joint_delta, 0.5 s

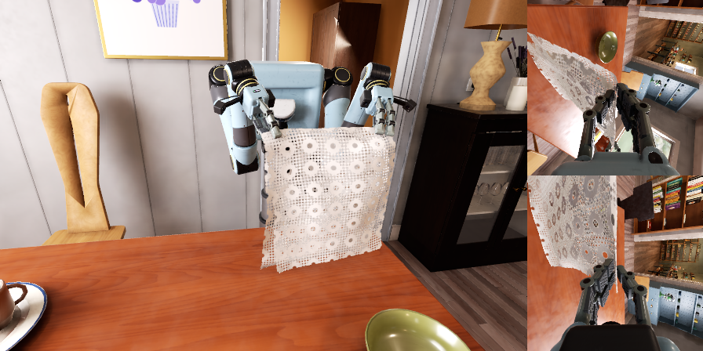R joints 42 -10 123 8 -108 -91, 576 -138 364, 77 30 -56, 58 1 81, 3. L joints 41 -13 124 3 -108 -93, 575 135 363, 78 -27 -56, 58 0 81, 3. Torso joints 407. Camera 1190 -276 527, -91 16 -38, 17 99 2

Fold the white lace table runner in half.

R501501500501500501499 L502502500502499501503
